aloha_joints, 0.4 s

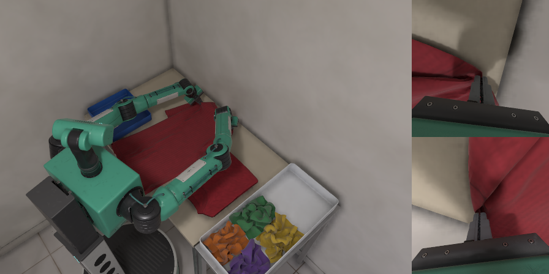R joints 86 8 -110 45 -97 54 -160, 858 -102 28, 42 -3 -91, -37 91 -19, 2. L joints 72 9 -64 32 58 -59 96, 902 167 28, 45 -12 -89, 86 -22 46, 3. Torso joints 628. Base. Camera -216 -762 1543, 48 38 -79, 62 -79 0
[1.248, 0.165, -1.109, 0.563, 1.018, -1.021, 1.677, 0.03, 1.495, 0.139, -1.926, 0.780, -1.693, 0.943, -2.785, 0.02, 0.628, 0.000, 0.000, 0.000]

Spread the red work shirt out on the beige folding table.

[1.265, 0.112, -1.097, 0.445, 1.030, -0.986, 1.619, 0.00, 1.477, 0.114, -1.919, 0.715, -1.682, 0.935, -2.824, 0.02, 0.628, 0.000, 0.000, 0.000]
